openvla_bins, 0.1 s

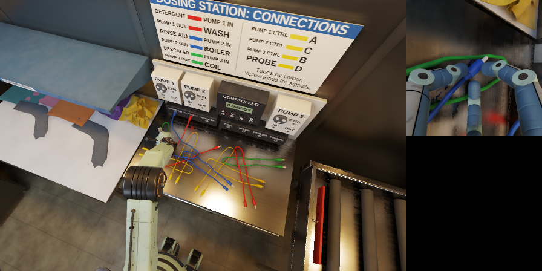R -241 -2 1137, -30 -25 92, 62 -78 -1, 20, tips 0 -18 146, 16 9 147, -15 9 146. Base. Camera 1909, -2 -48 -88

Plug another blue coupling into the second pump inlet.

128 128 128 128 128 128 41 128 128 128 128 128 128 128 128 128 128 128 128
